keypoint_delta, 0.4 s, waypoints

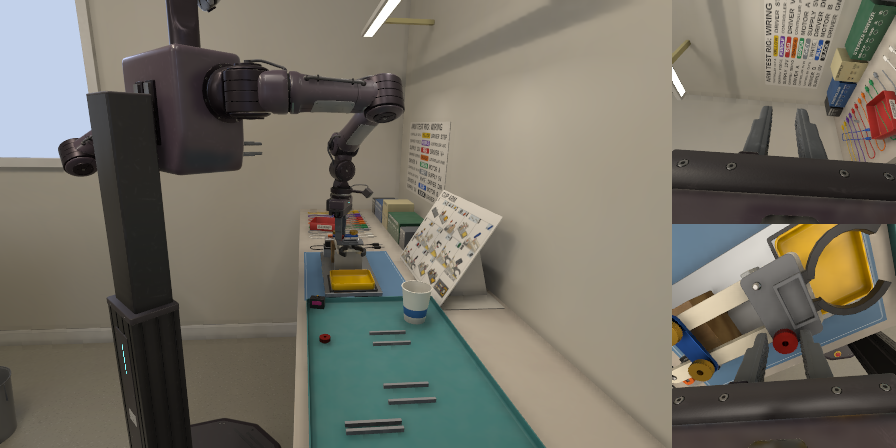R 20 341 1145, -1 100 0, -29 0 -96, 33. L -293 91 1432, 89 -1 46, 1 100 0, 24. Base. Camera 1349, 0 26 97, 100 -2 0

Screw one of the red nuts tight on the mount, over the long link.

R500499500456500494544501506 L500500500 B500500500
